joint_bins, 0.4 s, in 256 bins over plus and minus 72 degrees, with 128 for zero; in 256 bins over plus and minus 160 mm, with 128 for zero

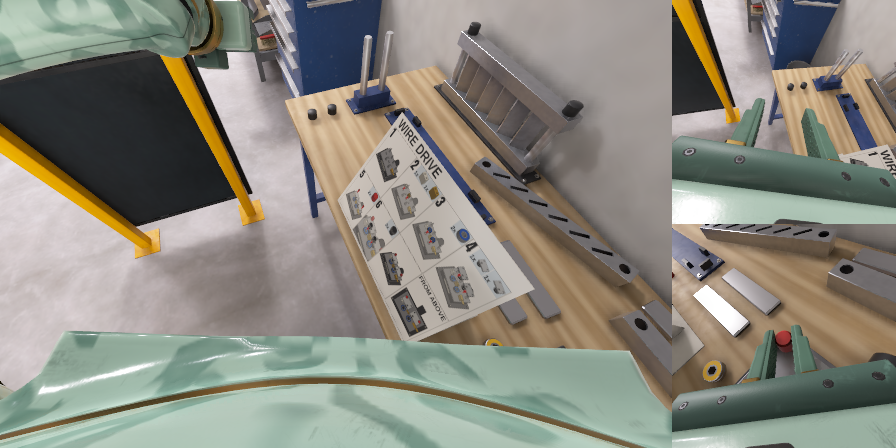R joints 1 87 -103 117 -38 -96 4, 122 -484 105, 78 -24 -57, -29 -96 1, 19. L joints 94 46 -85 118 68 -94 -76, 564 180 429, 82 0 -57, 0 -100 0, 46. Torso joints 439. Base. Camera 102 2 659, 50 2 -87, 3 -100 0

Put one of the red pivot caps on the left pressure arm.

128 129 128 129 128 128 128 0 128 128 128 128 128 128 128 106 128 128 128 128
